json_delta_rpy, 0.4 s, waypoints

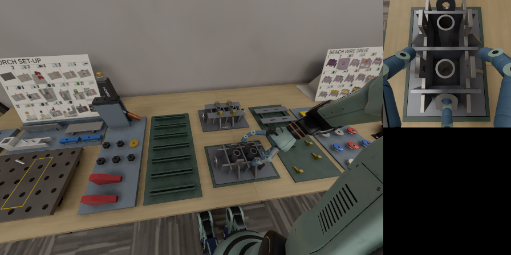R 283 -89 65, 0 65 -76, 86 -39 -32, 104, tips 0 -60 146, 52 30 146, -51 30 146. Base. Camera 60 199 536, 64 -9 -77, -14 -99 0

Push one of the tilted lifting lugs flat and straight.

{"arm": {"position": {"x": -0.3, "y": -1.5, "z": 1.4}, "rotation": {"roll": 3.1, "pitch": -0.2, "yaw": 0.0}, "grip": 0.75, "index": {"index_x": 0.3, "index_y": 0.2, "index_z": 0.0}, "middle": {"middle_x": -2.4, "middle_y": 1.7, "middle_z": -0.1}}, "base": {"forward": -0.1, "left": -0.1, "turn_left": 0.0}}
